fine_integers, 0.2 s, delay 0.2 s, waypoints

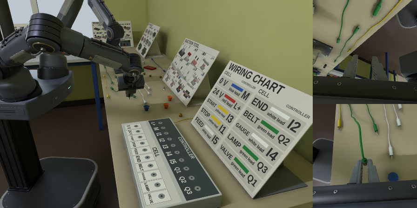R 514 -41 865, -21 59 -78, 94 34 0, 11. L 334 254 931, -38 43 -82, -64 -76 -10, 30. Base. Camera 717 -1008 1267, -7 90 -42, 100 8 0
51443,-4065,86497,-14560,-20793,-5167,1064,33363,25381,93051,-25949,8976,7583,3036,0,0,0

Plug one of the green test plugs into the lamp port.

51443,-4065,86497,-14543,-20739,-5190,36,34517,23466,88051,-23621,11102,9318,3036,0,0,0
